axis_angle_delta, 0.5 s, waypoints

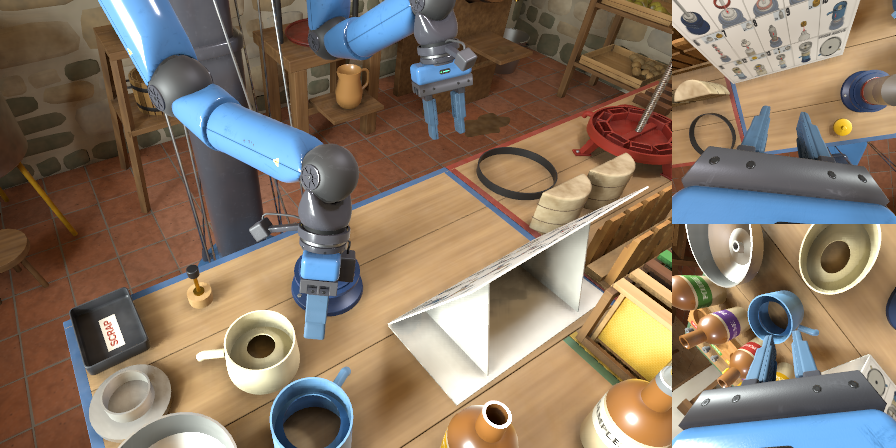R 638 -133 201, 29 -28 -92, -77 50 -40, 25. L 454 253 302, 34 4 -94, -37 -92 -17, 39. Base. Camera 987 -316 776, -61 38 -69, 52 85 1

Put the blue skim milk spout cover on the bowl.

right position: 2.5 -4.8 -2.4; rotation: -0.34 0.08 0.94 47.9
left position: 0.0 0.0 0.0
base: 0.0 0.0 0.0
